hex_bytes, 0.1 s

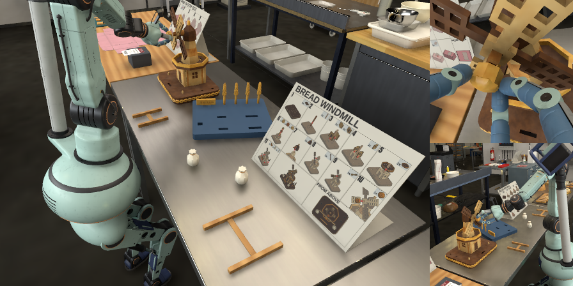R -203 433 1301, 53 45 72, 26 72 -64, 20, tips 0 -41 146, 6 2 148, -6 2 148. Base. Camera 690, 0 61 79, 100 0 0

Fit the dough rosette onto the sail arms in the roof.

800800800800800800F5E800800800800800800800800800800800800
